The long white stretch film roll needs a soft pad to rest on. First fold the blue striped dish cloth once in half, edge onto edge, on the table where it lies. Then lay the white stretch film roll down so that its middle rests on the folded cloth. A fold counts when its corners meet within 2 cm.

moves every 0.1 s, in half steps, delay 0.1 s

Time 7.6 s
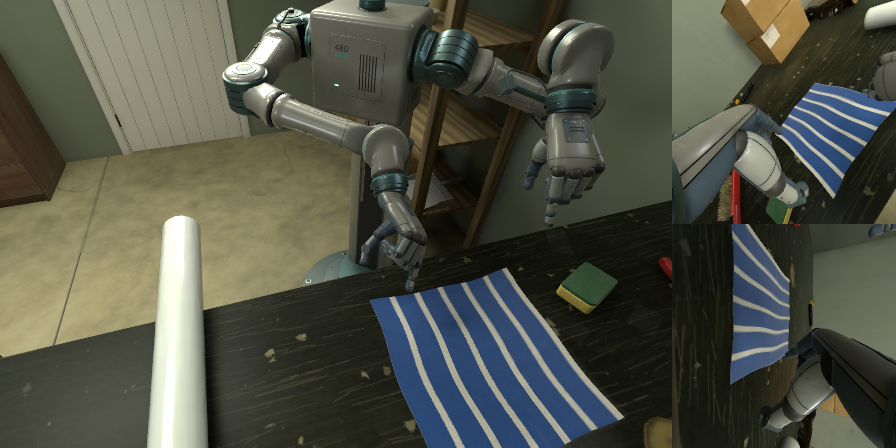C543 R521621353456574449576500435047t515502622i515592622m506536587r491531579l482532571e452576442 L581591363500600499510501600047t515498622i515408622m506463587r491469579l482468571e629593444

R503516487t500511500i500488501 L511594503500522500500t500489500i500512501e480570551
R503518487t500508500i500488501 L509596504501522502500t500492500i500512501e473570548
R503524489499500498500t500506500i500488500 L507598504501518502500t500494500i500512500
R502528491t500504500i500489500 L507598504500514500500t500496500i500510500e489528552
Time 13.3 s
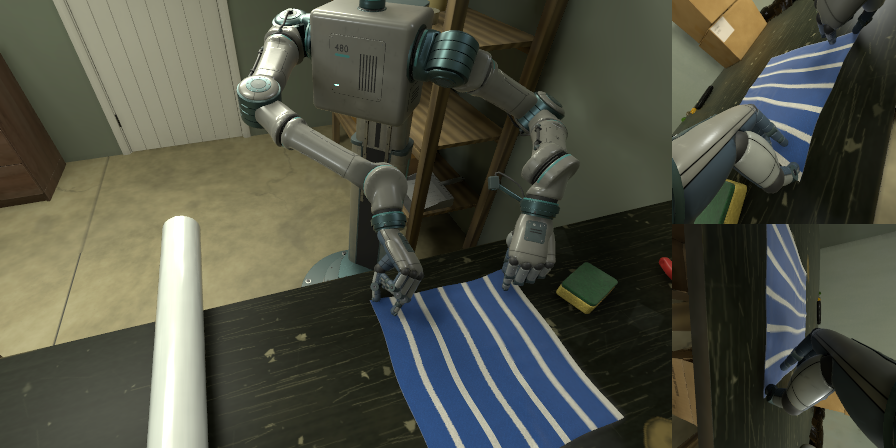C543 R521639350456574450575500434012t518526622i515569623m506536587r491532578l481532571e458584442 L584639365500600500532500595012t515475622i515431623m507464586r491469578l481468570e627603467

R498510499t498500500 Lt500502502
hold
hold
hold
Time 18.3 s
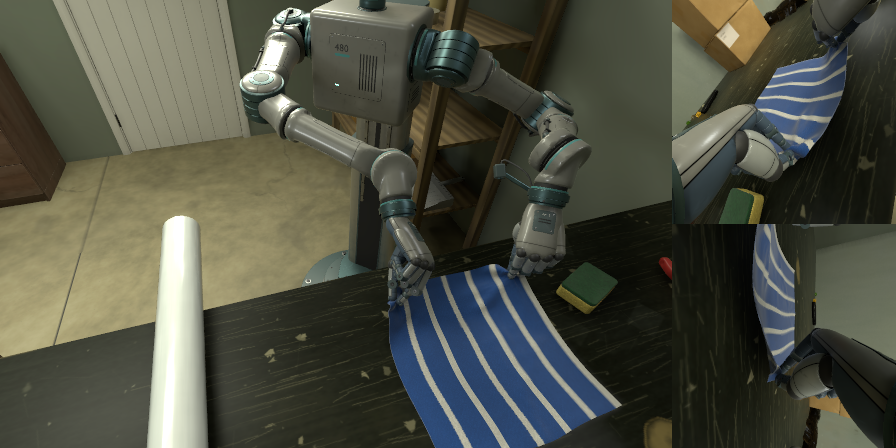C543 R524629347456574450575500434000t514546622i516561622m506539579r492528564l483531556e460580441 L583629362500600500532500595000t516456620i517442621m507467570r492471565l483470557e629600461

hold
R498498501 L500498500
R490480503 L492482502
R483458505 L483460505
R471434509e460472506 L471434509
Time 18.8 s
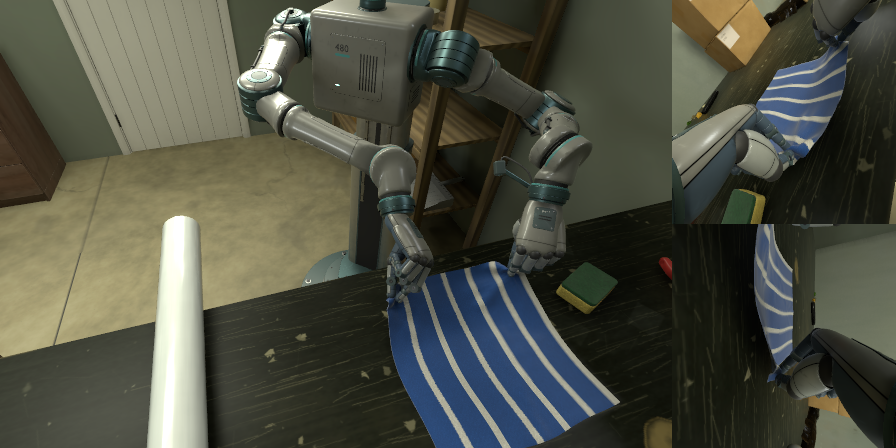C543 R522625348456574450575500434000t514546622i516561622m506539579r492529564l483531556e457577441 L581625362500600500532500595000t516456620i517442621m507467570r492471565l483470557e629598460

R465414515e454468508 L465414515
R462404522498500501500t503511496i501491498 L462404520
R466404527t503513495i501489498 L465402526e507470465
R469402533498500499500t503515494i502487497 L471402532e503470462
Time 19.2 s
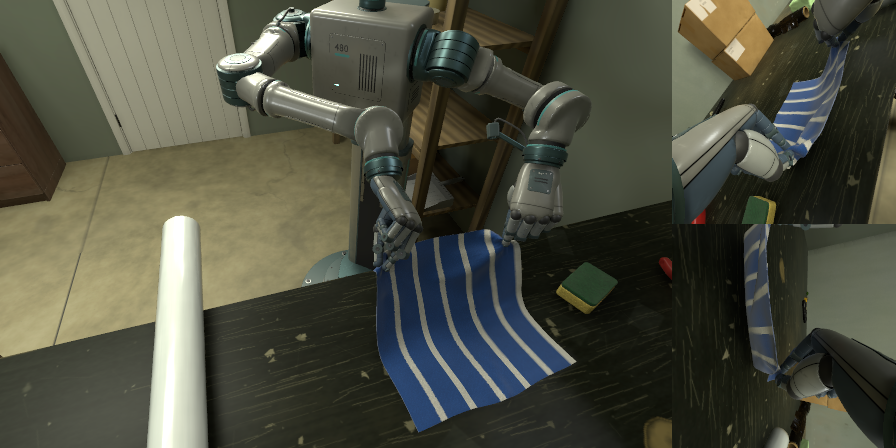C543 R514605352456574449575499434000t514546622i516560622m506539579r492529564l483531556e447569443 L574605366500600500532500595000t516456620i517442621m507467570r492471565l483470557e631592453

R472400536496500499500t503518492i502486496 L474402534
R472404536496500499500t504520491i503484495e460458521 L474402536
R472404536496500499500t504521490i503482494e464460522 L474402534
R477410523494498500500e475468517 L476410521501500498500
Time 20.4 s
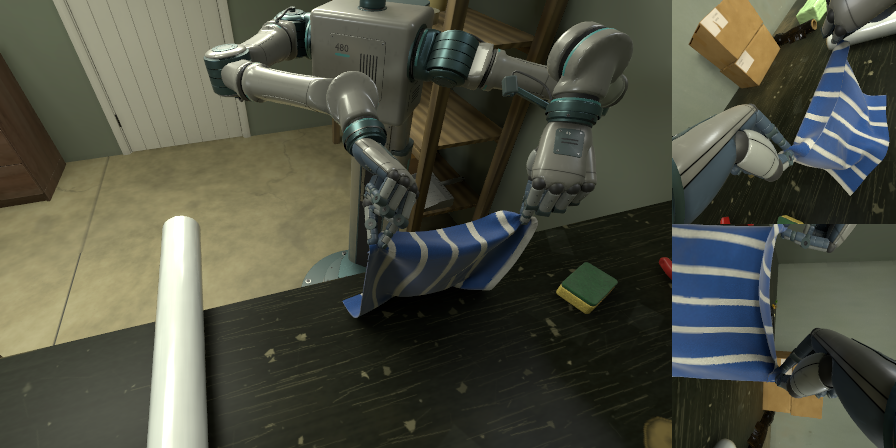C543 R512591336467560428582481447000t514547622i516560622m506539579r492529564l483531556e446570444 L571591350500600501533499595000t516456620i517442621m507467570r492471565l483470557e630576436

R517592438487490499500 L519590439
R516584444489492499500t503521489 L518582444
R513572455490492501500 L515570453
R509550471 L510550468
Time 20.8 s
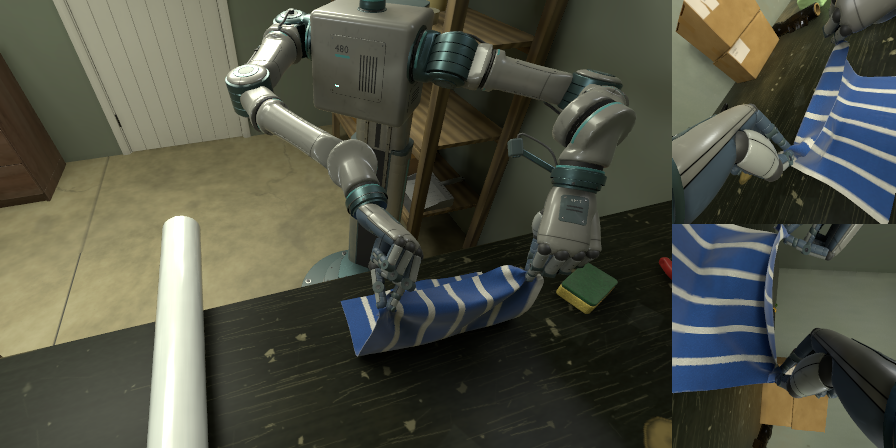C543 R515608324471555421586478453000t514547622i516560622m506539578r492529564l483531556e456578441 L575607338500600501533499595000t516456620i517442621m507467570r492471565l483470557e629575433

R506530482496496499500 L508528481
Rt504519491i503484495 L504514493
R502504499498500501500t503513495i502490498
Rt502511496i501492498
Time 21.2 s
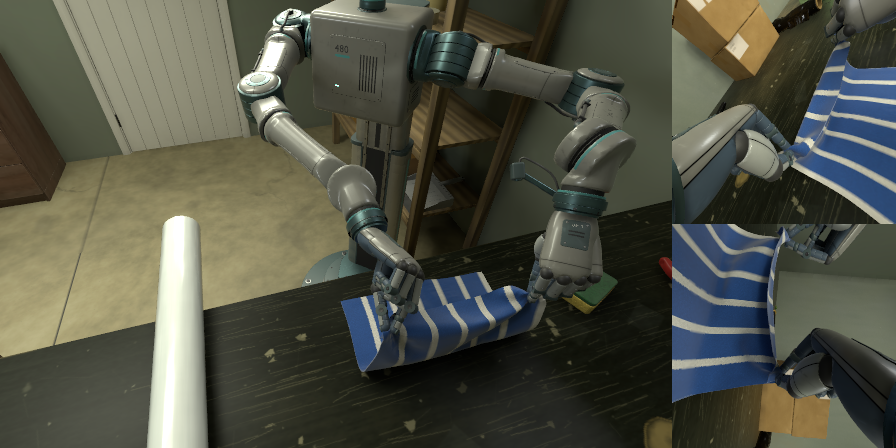C543 R516611322473553420586477455000t514546622i517560622m506539578r492529564l483531556e459581441 L576611336501600500533500595000t516456620i517442621m507467570r492471565l483470557e629575432

hold
hold
hold
hold
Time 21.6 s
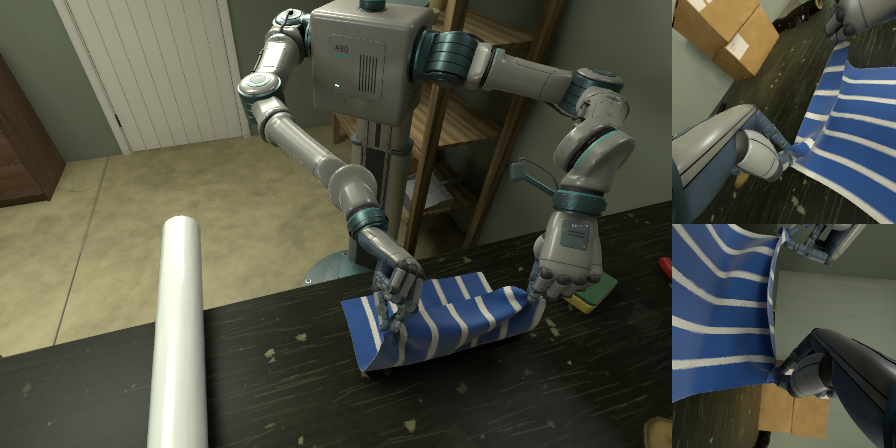C543 R516611322472553420586477455000t514546623i516560622m506539578r492529564l483531556e459581441 L576611336501600500533500595000t516456620i517442621m507467570r492471565l483470557e629575432

R497504505505502503500 L500504506502500499500
R497510511510504506500 L497508513506500498500
R495514522515506509500 L493514520514500496500
R493520529520508513500 L491520527517500494500
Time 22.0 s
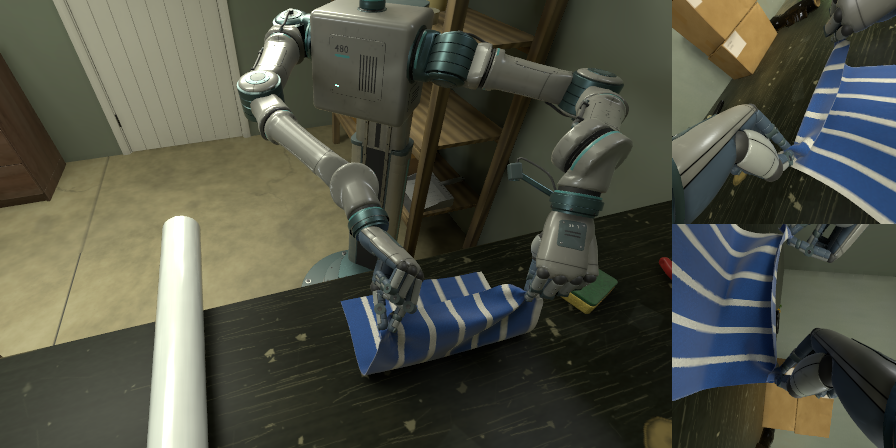C543 R515614325468557424586483451000t514546623i516560622m506539578r492529564l483531556e458579441 L575613339502600505533495594000t516456620i517442621m507467570r492471565l483470557e629575432

R493526535525510516500t502513495i501491498 L488526534521500493500
R494526539527512518500t503515494i502489497e506490498 L487528536523502492500
R492528539528512520500t503517492i502487496 L489528536523502492500
R491528537528512520500t503518491i502485495 L489528536523500492500
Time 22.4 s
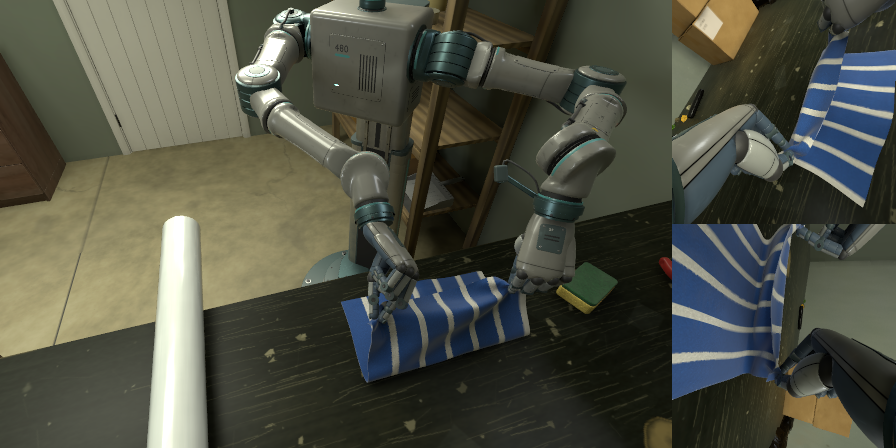C543 R513620333454565439582504443000t514546623i516560622m506539578r492529564l483531556e459576441 L573619347508598521532478592000t516456620i517442621m507467570r492471565l483470557e628573430

R491528537530514519500t504520490i503483494 L489528538523500492500
R489528538530514519500t504522489i503481494 L489528538523502492500
R492530539528512520500 L489528538523502494500
R491532535527512518500 L488530534521500494500
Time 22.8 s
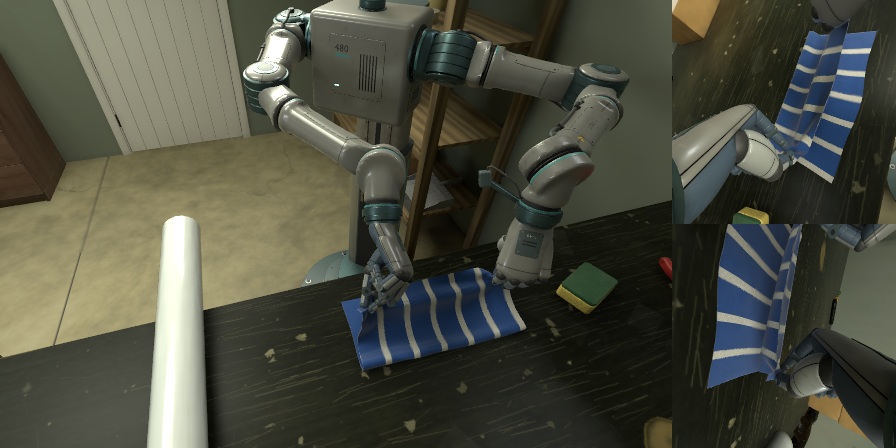C543 R510626342440568458574528439000t514546622i516560622m506538578r492529564l483531556e464574440 L570625356514592537531461587000t516456620i517442621m507467570r492471565l483470557e626571427

R492538531525512516500e537516499 L489538530519500493500
R495544522520508513500t503519491i502484495 L493544520517500494500
R500544508512504507500t503513494i502490497 L498542507
R501536496t502511495i501492498 L501536498
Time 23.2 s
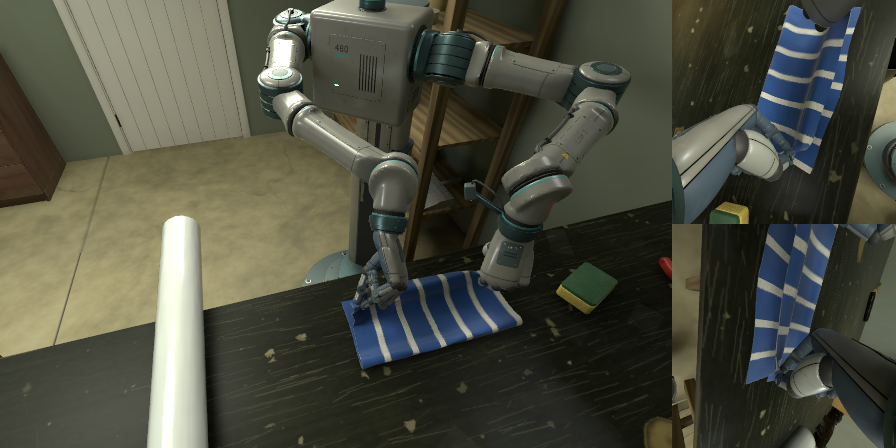C543 R509635347431567472567544440000t514546622i516560622m506538578r492529564l483531556e471578440 L569634360517587547529450581000t516456620i517442621m507467570r492471565l483470557e624569424

R501520496 L501520498
hold
R498500501 L500500500
hold
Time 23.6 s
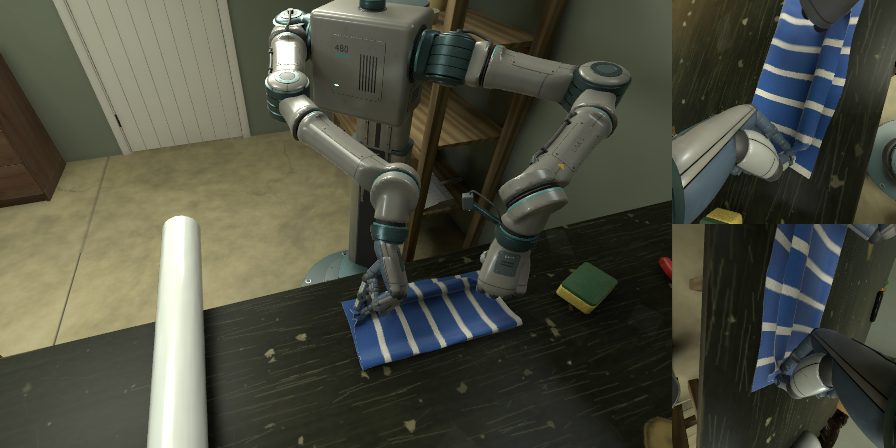C543 R509637347431567472567544440000t514546622i516560622m506538578r492529564l483531556e473579440 L569636360517587547529450582000t516456620i517442621m507467570r492471565l483470557e624569424

hold
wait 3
Rt502510496i501493498m501499499r499500500l500500502 Lt501488494i501511496m500500501
Rt502502498i501497499m501498502r499500504l501500505 Lt500496498i500506499m500499504r500500503l500499504
Rt501491499i500501500m500498507r499500506l500500507 Lt499507501i499498500m500500511r499499506l500499510
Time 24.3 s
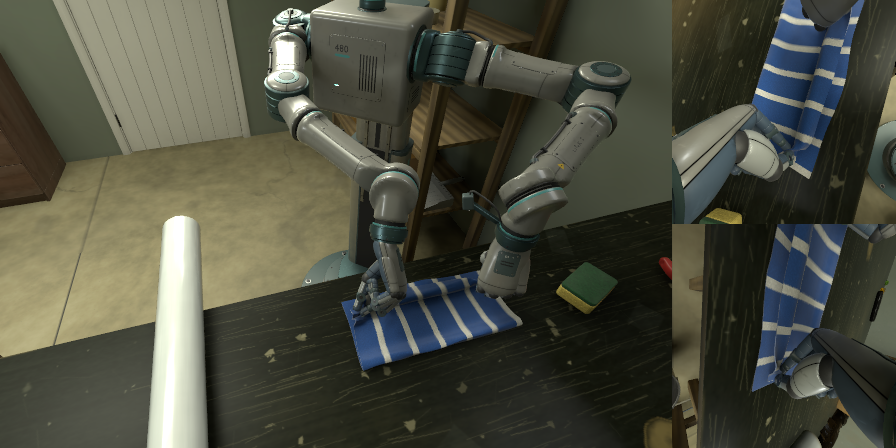C543 R509637347431567472567544440000t514546622i516560622m506538578r492529564l483531557e473579440 L569636360517587547529450582000t516456620i516442621m507467570r492471565l483470557e624569424

Rt501487500i500503501m500498505r500502511l500500508 Lt499511502i499495501m499497514r499498512l499498512
Rt500487500i499504501r500502508l499501510 Lt499512502r499498509
Rt499493500m500500504r500502506 Lt500507501m500497507r500498506l500499506
Rt500498500r500501503l500501505 Lt500502500i500499500m500498504r500499502
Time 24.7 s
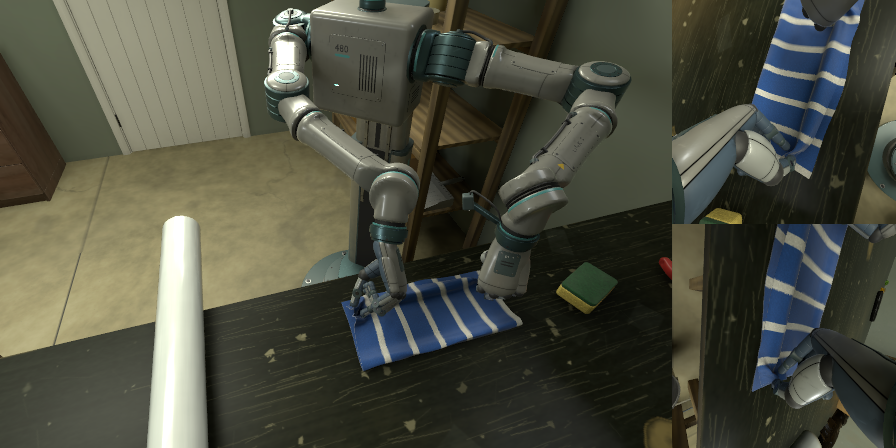C543 R509637347431567472567544440001t515533622i516563622m506536584r492531575l482531567e473579440 L569636360517587547529450582001t515467622i516438622m506465584r491469577l482468568e624569424

hold
Rt500492500i499507501 L500498500t500508500i499492500
R500496500t500492500 L500496500i499492501
R500494500 L500494500
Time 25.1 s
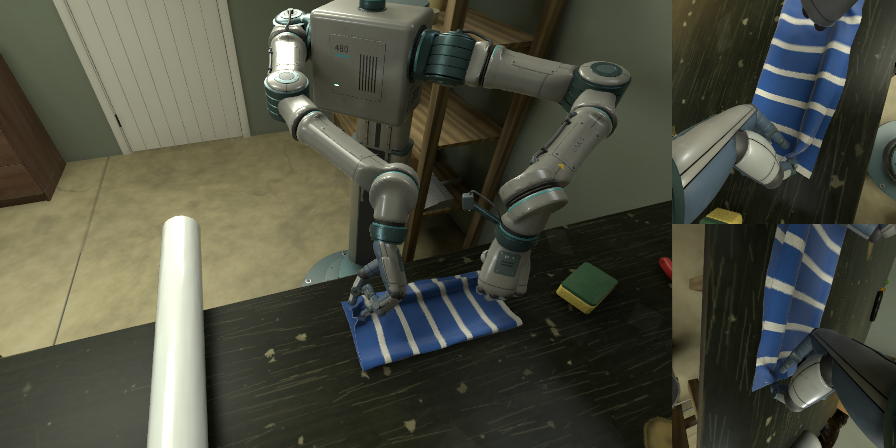C543 R509637347431567472567544440007t515529622i515566623m506536587r492531578l482532570e472579440 L569636360517587547529450582008t515471622i515434622m506463587r491469578l482468570e624569424

R500492500 L500492500
R500488500 L499488498
R500484500 L499484498
R500478500 L500478500
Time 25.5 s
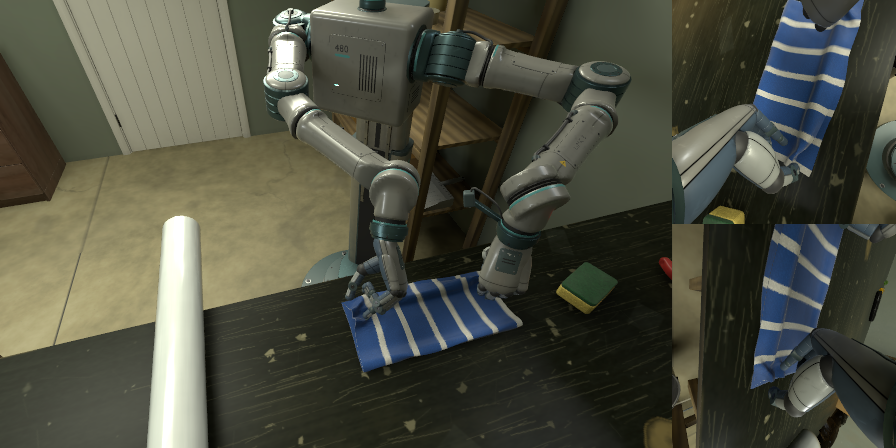C543 R509635347431567472567544440014t515525622i515570623m506536587r492531578l482532570e472577440 L569634360517587547529450582015t515476622i515429623m506463587r491469578l482468570e624569424

R502474499 L500474500
R500472500 L500474500
R500474500e498494499 L500474500
R500482500 L500480500
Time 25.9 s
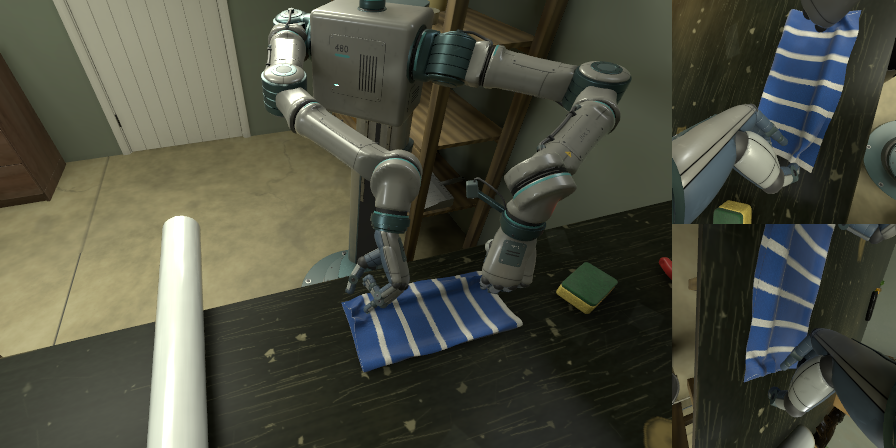C543 R509629347431567472567544440014t515525622i515570623m506536587r492531578l482532570e471575439 L569628360517587547529450582015t515476622i515429623m506463587r491469578l482468570e625569424

R500492500
hold
hold
hold
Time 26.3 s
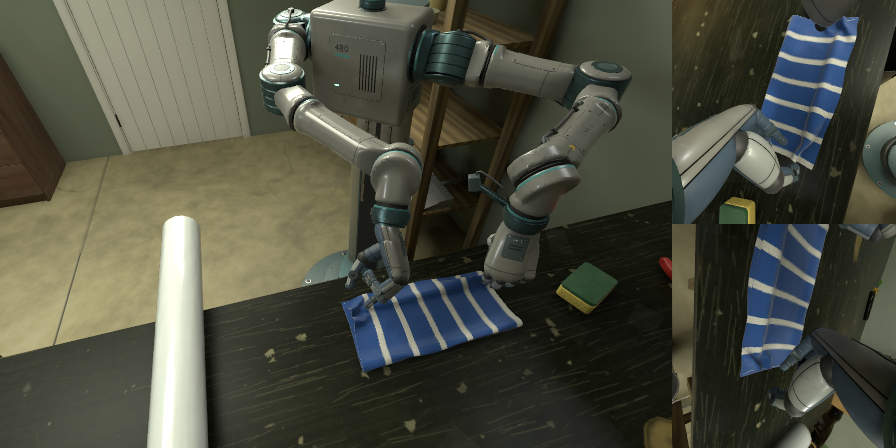C543 R509628347431567472567544440014t515525622i515570623m506536587r492531578l482532570e471575439 L569626360517587547529450582015t515476622i515429623m506463587r491469578l482468570e625569424

R490484511499506496500t500502500i500498500 L500500500498500501500t500499500i500501500
R478466520498510492500 L500500500496498501500
R463448532499514488500 L499498502494494500500
R453436541498520486500e420478510 L499498502490492501500
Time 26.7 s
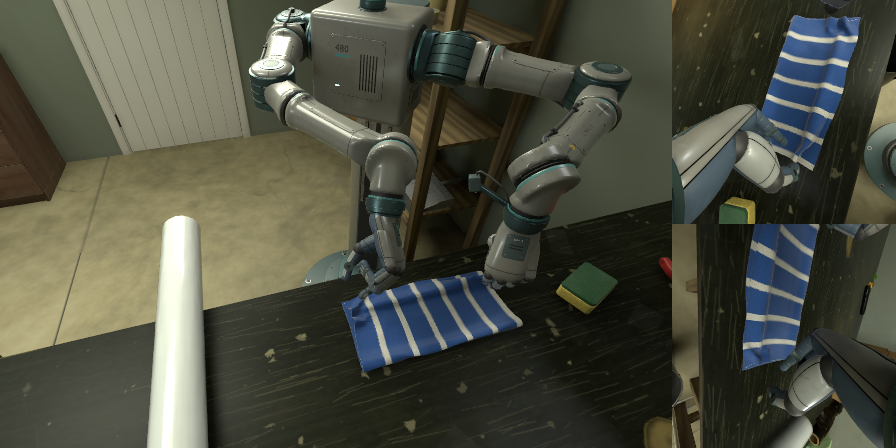C543 R505621351433571476565539435011t515526622i515568623m506536587r492531578l482532570e461571440 L569627360516588545528452583014t515475622i515430623m506463587r491469578l482468570e625570425

R445438549497524482500 L501500502488492501500
R442446554497526480500 L503500503488492503500
R436460558497528480500e413480531 L502500501488492503500
R435472558498528478500e413490539 L502500501486490502500
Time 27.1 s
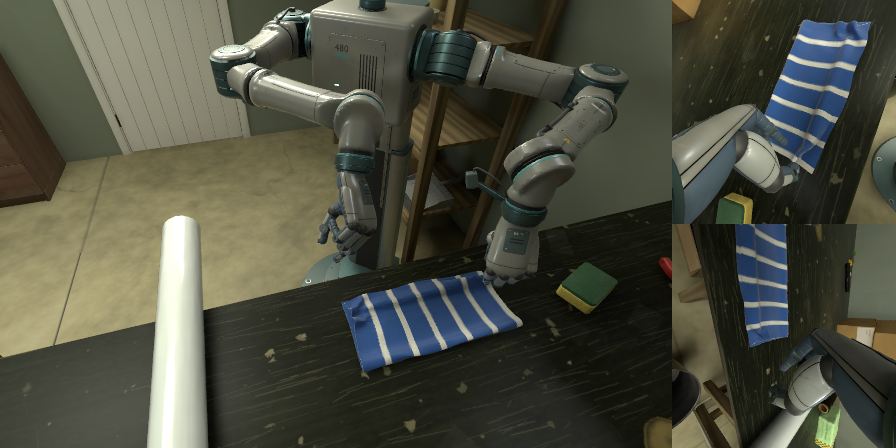C543 R492610363440579485556528422011t515526622i515568623m506536587r492531578l482532570e442566445 L569627360511592538523461589013t515475622i515430623m506463587r491469578l482468570e628573430

R433476559498528478500e413494547 L501500502486490502500
R431478561498528478500e418494552 L501500502486490502500
R434480563498528478500e424498557 L501502504488490501500
R431478561498530478500e429496562 L503500503488490501500
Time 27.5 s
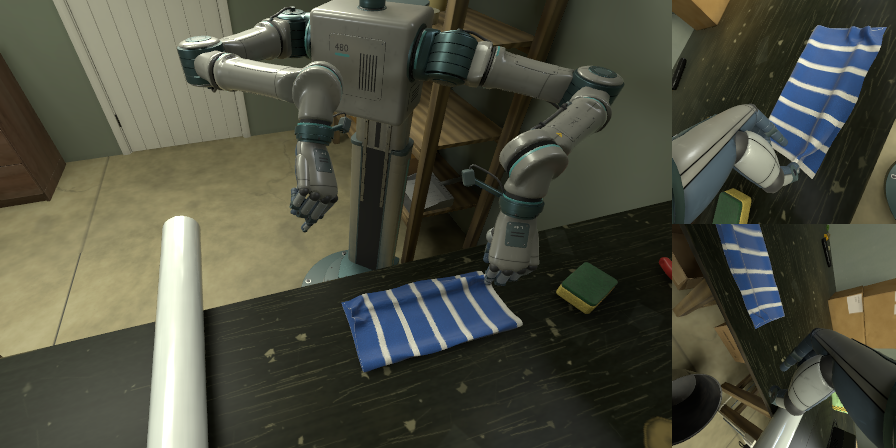C543 R478605377453588493543517411011t515526622i515568623m506536587r492531578l482532570e423566457 L570627360508596529516470594013t515475622i515430623m506463587r491469578l482468570e630576434

R433478559498530478500e435492567 L502500501486490502500
R431478561498530478500e437496574 L501502504486490502500
R433480561498528478500 L501500504486490502500
R433480561498528478500 L501500502486490504500
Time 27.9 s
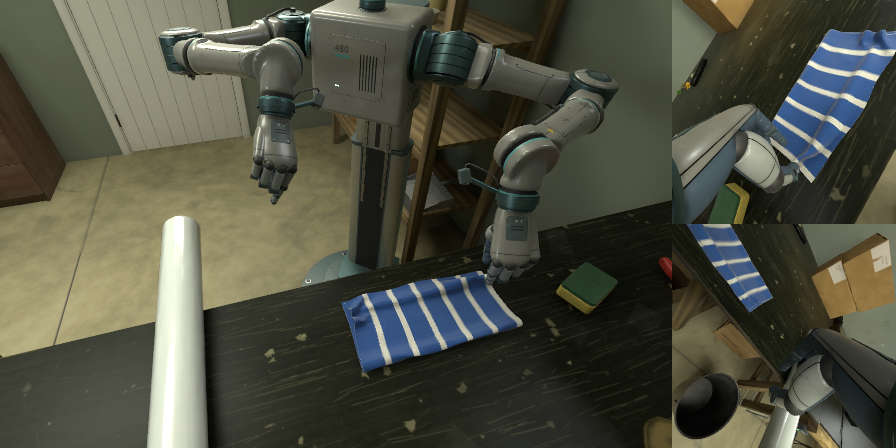C543 R464601390468595499526508404011t515526622i515568623m506536587r492531578l482532570e410565473 L570627360505598519509481598013t515475622i515430623m506463587r491469578l482468570e631579439

R433480561496528478500e453498591 L502502501488490503500
R431478561496528478500e461502595 L501500502488490501500
R432480563498528476500e468502599 L501500504486490502500
R433482561498528476500e475504602 L501500504486490502500
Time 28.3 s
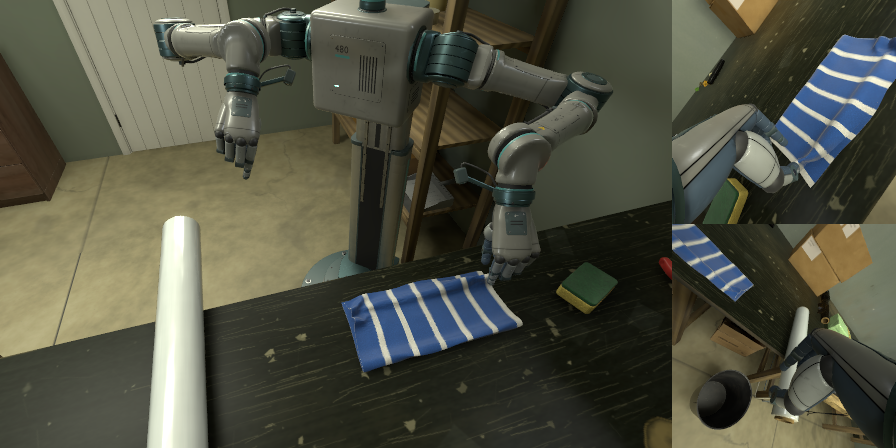C543 R451596404485599501506502400011t515526622i515568623m506536587r492531578l482532570e401565494 L570627360502600509502491600013t515475622i515430623m506463587r491469578l482468570e632582443

R436488558497526480500e484506597 L501502504488492501500
R447494551498522484500 L501502502490492501500
R461496535499516488500 L502500499492494502500
R476498521500510492500 L502500499494496502500
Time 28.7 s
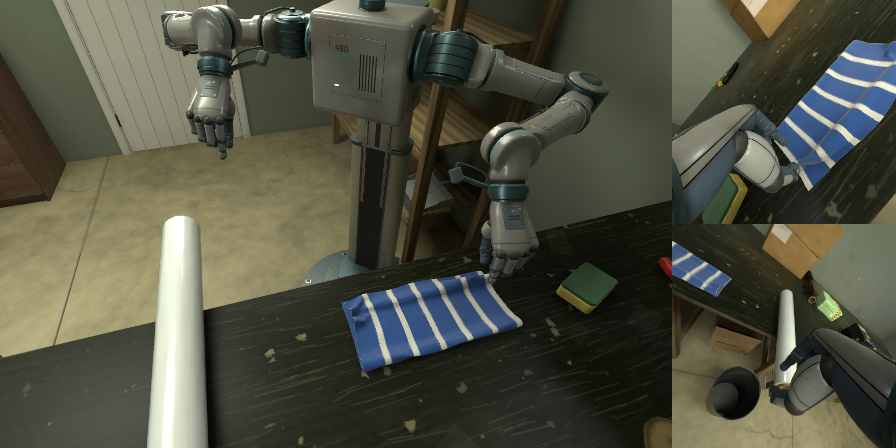C543 R440594415498600500489499401011t515526622i515568623m506536587r492531578l482532570e399566513 L570627361500600501496499600013t515475622i515430623m506463587r491469578l482468570e633583447

R488500509
hold
hold
hold
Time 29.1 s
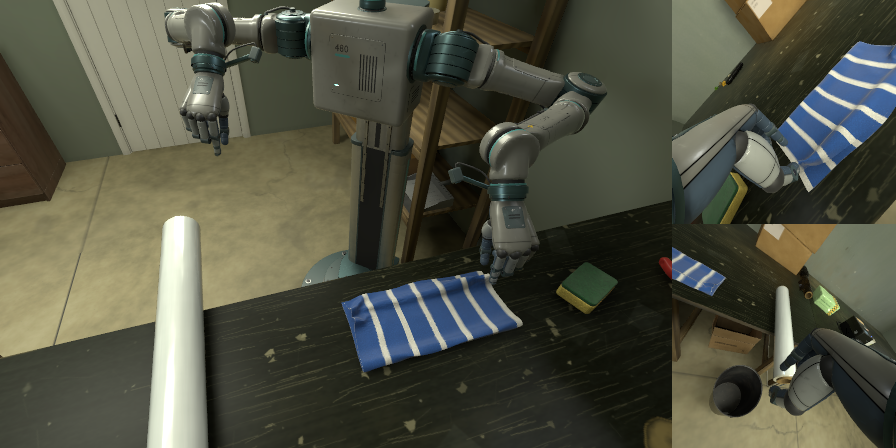C543 R438594416500600500487500401011t515526622i515568623m506536587r492531578l482532570e399566515 L570627361500600500495500600013t515475622i515430623m506463587r491469578l482468570e633583447

L500508508
L502516516
L502526516
L503532510
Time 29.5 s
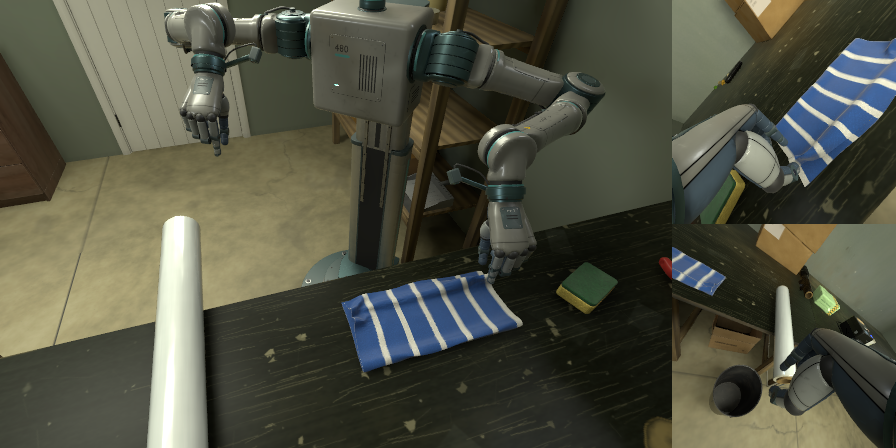C543 R438594416500600500487500401011t515526622i515568623m506536587r492531578l482532570e399566515 L571630363500600500495500600013t515475622i515430623m506463587r491469578l482468570e633584450

L501530504
L500522500
hold
L500504500
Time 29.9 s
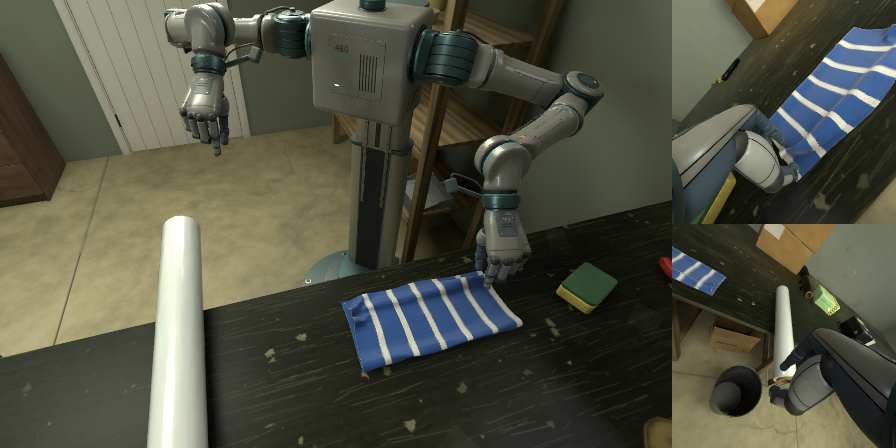C543 R438595416500600500487500401011t515526622i515568623m506536587r492531578l482532570e399566515 L571635363500600500495500600013t515475622i515430623m506463587r491469578l482468570e633584450

hold
L500500500t500496500i501508499
hold
Lt500496500i501506499
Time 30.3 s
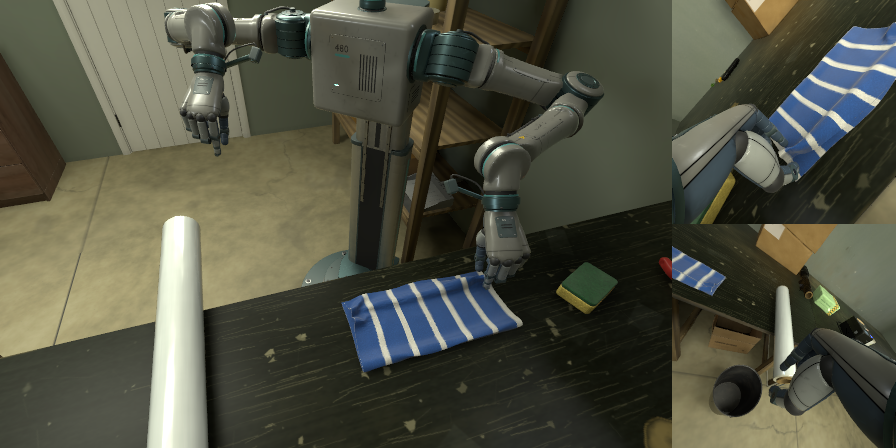C543 R438594416500600500487500401011t515526622i515568623m506536587r492531578l482532570e399566515 L571635363500600500495500600008t515472622i516436622m506463587r491469578l482468570e633584450

Lt500496500i500501500
Lt500496500i500499500
Lt500496500i499494501
Lt500496500
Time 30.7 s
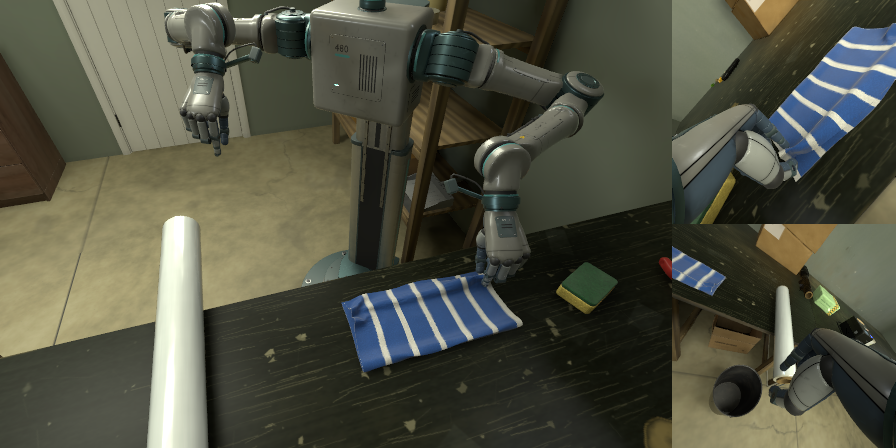C543 R438595416500600500487500401011t515526622i515568623m506536587r492531578l482532570e399566515 L571635363500600500495500600004t515468622i516436622m506463587r491469578l482468570e633584450

Lt500496500
Lt500496500
Lt500496500
hold
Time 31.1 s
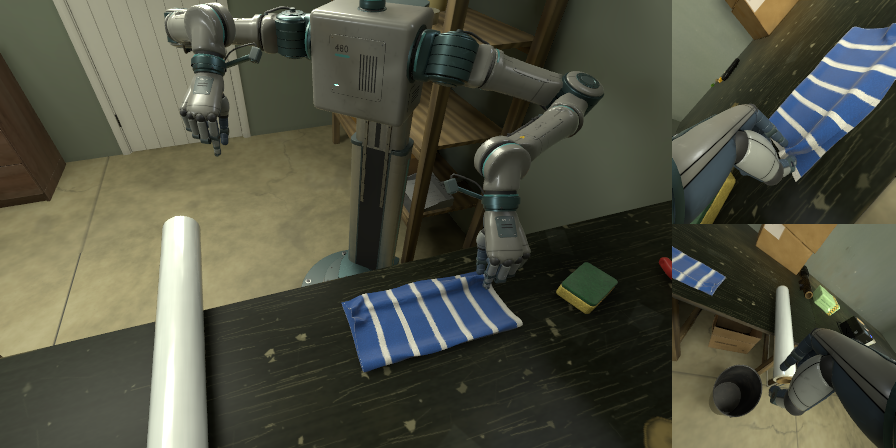C543 R438594416500600500487500401011t515526622i515568623m506536587r492531578l482532570e399566515 L571635363500600500495500600001t515463622i515432623m506463587r491469578l482468570e633584450

Lt500497500
Lt500497500
Lt499497500
Lt499497500
Lt499496500
Lt500496500
Lt500497498i500506499m500501499r500500499
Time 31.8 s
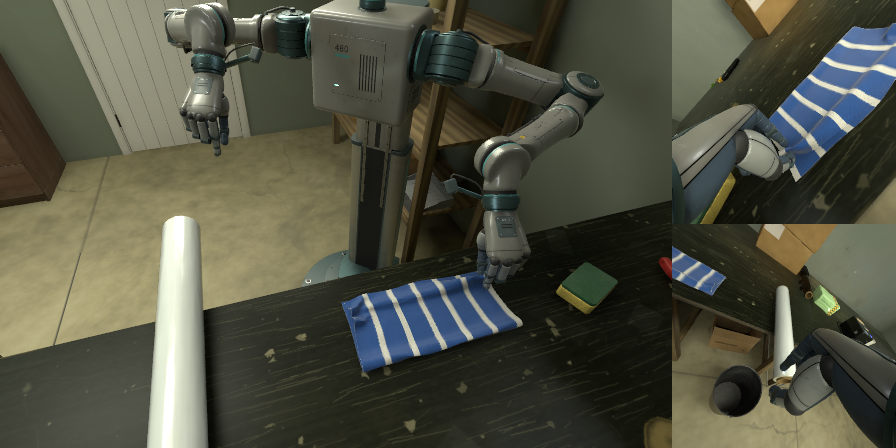C543 R438594416500600500487500401011t515526622i515568623m506536587r492531578l482532570e399566515 L571635363500600500495500600000t515459623i515432623m506463587r491469578l482468570e633584450

Lt501491496i502513498m500502497r500501497l501500498
Lt500495499i501505499m500501499r500500499l500500501
Lt499498500m500501500
Li501504499r500500501
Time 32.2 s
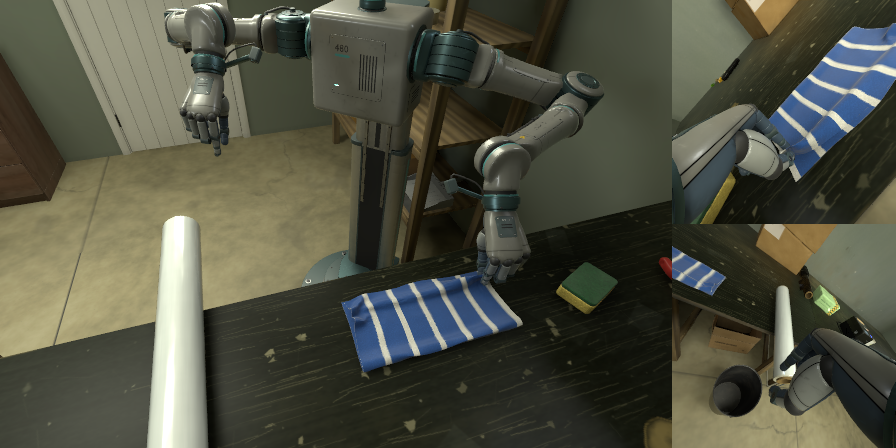C543 R438594416500600500487500401011t515526622i515568623m506536587r492531578l482532570e399566515 L571635363500600500495500600000t516458622i516439622m506463587r492469578l482468570e633584450

Lt499496500i500504499
hold
Lt500494499i500501500
Lt499493498
hold
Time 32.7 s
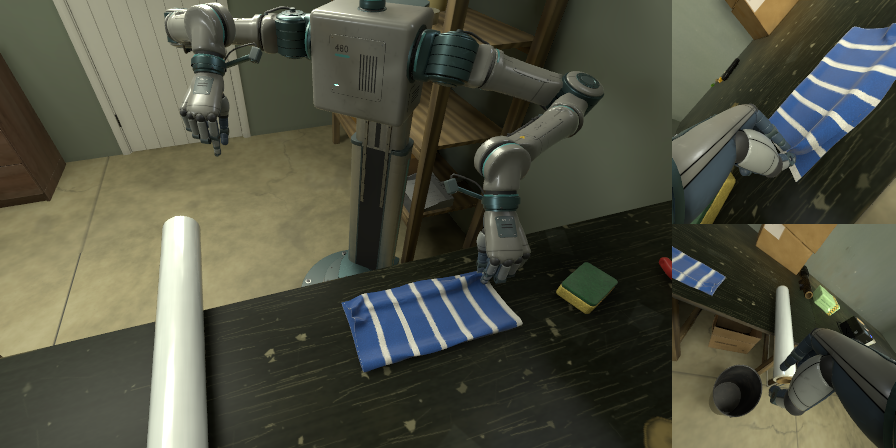C543 R438594416500600500487500401011t515526622i515568623m506536587r492531578l482532570e399566515 L571635363500600500495500600000t516459624i516442621m506463587r492469579l482468570e633584450

Li500503499
Li500504499
hold
Li500502500
Lt499497498i500504499
Li501504499
Li501504499
Lt500497499i501504499
